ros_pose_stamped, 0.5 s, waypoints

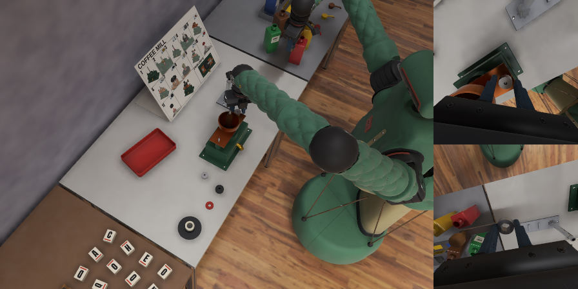R 509 -303 241, 0 0 -100, 38 93 0, 34. L 687 2 149, 0 0 -100, -92 -39 0, 36. Camera 691 897 1384, 4 -51 -86, -99 -15 4
right_pose: {position: {x: 0.5086, y: -0.3031, z: 0.2414}, orientation: {x: -0.191, y: -0.982, z: -0.001, w: 0.000}}
right_gripper: {position: 0.0336}
left_pose: {position: {x: 0.6865, y: 0.0023, z: 0.1488}, orientation: {x: 0.834, y: -0.552, z: 0.000, w: 0.000}}
left_gripper: {position: 0.0361}

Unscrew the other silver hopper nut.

right_pose: {position: {x: 0.5086, y: -0.3031, z: 0.2421}, orientation: {x: -0.191, y: -0.982, z: 0.000, w: 0.001}}
right_gripper: {position: 0.0004}
left_pose: {position: {x: 0.6866, y: 0.0019, z: 0.1441}, orientation: {x: 0.824, y: -0.566, z: -0.001, w: 0.000}}
